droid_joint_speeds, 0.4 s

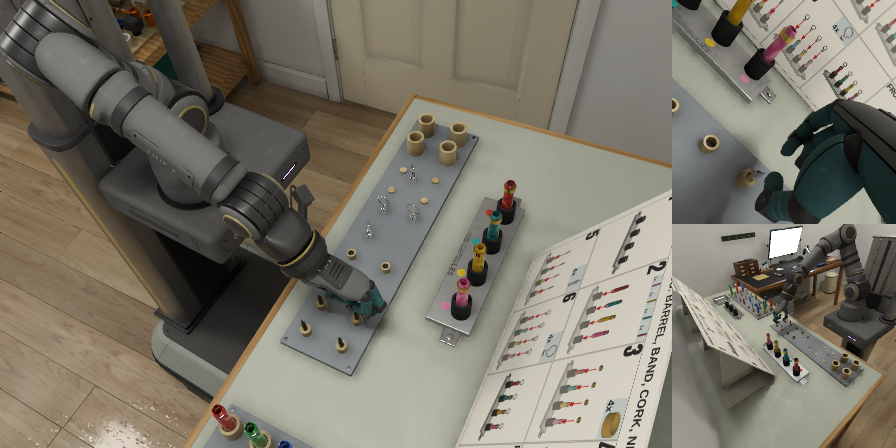R joints 95 26 80 119 -25 23 -7, 472 -118 906, 0 0 -100, 100 6 0, 10, tips 15 23 91, 15 55 92, 5 37 62. Torso joints 471. Base. Camera 731 -416 1636, -39 45 -80, 84 53 -12

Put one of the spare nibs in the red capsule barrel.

[-0.12, 0.02, -0.15, 0.03, -0.05, -0.09, 0.03, 0.87, 0.000, 0.000, 0.000, 0.000, 0.000, 0.000, 0.000, 0.000, 0.000, 0.000, 0.000, 0.000, 0.000]
